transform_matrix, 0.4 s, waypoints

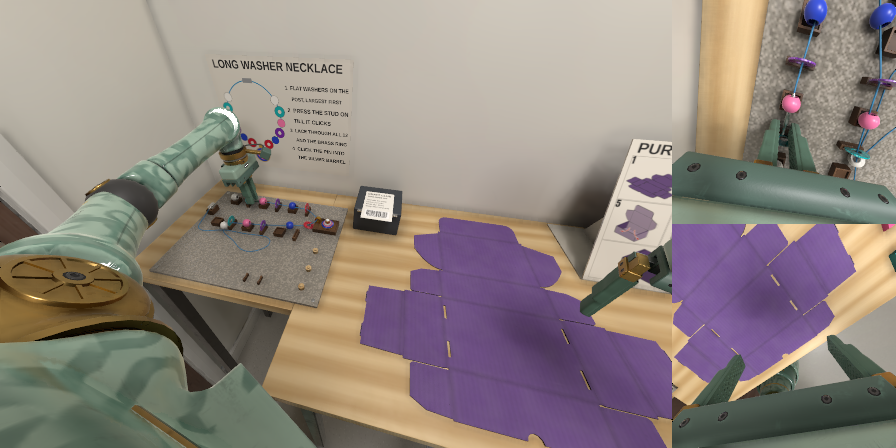R 467 -162 175, 0 0 -100, 0 -100 0, 110. L 457 614 26, 5 -10 -99, -91 -42 0, 13. Base. Head 38 42. Camera 147 52 453, 58 46 -67, 62 -79 0
right matrix: 1.000 0.000 -0.001 0.467 0.000 -1.000 0.000 -0.162 -0.001 0.000 -1.000 0.175; gripper: 0.110
left matrix: 0.420 -0.906 0.050 0.457 -0.900 -0.423 -0.104 0.614 0.115 -0.002 -0.993 0.026; gripper: 0.013
base: 0.000 0.000 0.000
head: 0.665 0.734

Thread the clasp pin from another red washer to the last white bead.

right matrix: 1.000 0.000 -0.001 0.468 0.000 -1.000 0.000 -0.162 -0.001 0.000 -1.000 0.175
left matrix: 0.419 -0.906 0.056 0.460 -0.899 -0.423 -0.113 0.605 0.126 -0.004 -0.992 0.025
